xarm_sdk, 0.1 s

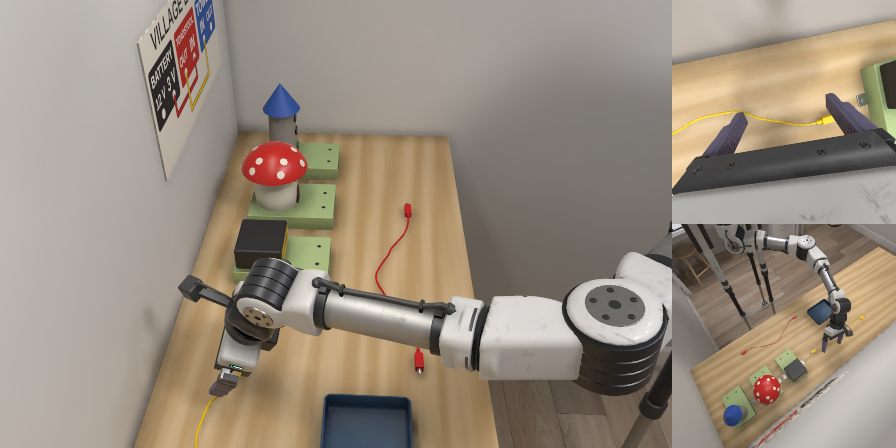R 906 175 50, 41 -28 -86, 2 -95 32, 110. Base. Camera 654 736 763, 13 -77 -63, -99 -16 0
arm.set_servo_cartesian([906.3, 175.1, 49.8, 159.7, -22.8, 9.1])
arm.set_gripper_position(850)
base.move(0.0, 0.0, 0.0)

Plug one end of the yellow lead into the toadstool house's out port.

arm.set_servo_cartesian([895.0, 170.2, 46.6, 151.7, -7.8, 27.3])
base.move(-0.2, 0.3, 0.0)
